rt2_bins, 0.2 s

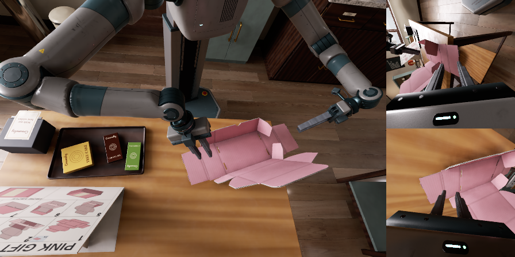R 550 -219 876, 41 33 -85, 28 84 47, 30. L 601 238 851, -5 -83 -56, 3 56 -83, 41. Base. Camera 684 -393 1482, -36 26 -90, 40 91 11

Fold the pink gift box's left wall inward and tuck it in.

0 124 136 136 146 138 110 195 129 135 124 127 128 127 171 128 128 128
